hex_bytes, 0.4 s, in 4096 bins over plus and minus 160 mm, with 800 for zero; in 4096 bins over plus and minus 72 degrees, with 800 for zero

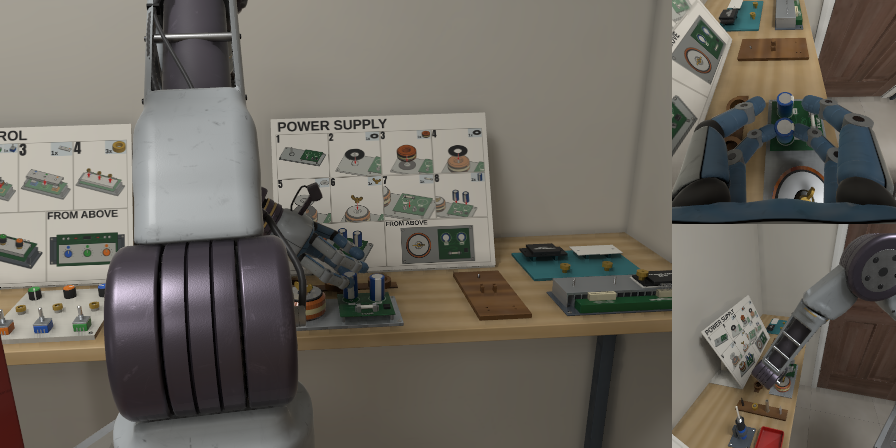R 18 403 967, 82 56 5, 6 -1 -100, 40, tips 18 -28 147, 18 28 146, -18 17 145, -18 -16 145. Base. Camera 476, -1 32 95, 100 2 0

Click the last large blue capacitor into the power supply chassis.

7CC7F881E800800800AF3800800800800800800800800800800800800800800800
